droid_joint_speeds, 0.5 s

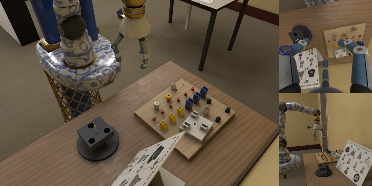R joints -4 3 3 107 -1 71 -43, 425 43 291, -1 -1 -100, 63 77 -1, 82, tips 0 -54 147, 40 23 147, -40 23 147. Torso joints 571. Base. Camera 873 -322 704, -54 45 -71, 66 75 -2

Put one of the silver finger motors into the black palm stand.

[-0.16, 0.34, 0.05, 0.02, -0.04, -0.36, 0.79, 0.67, 0.000, 0.033, 0.000, -0.019, -0.011, 0.000, 0.019, -0.011, 0.000, 0.000, 0.000, 0.000, 0.000]
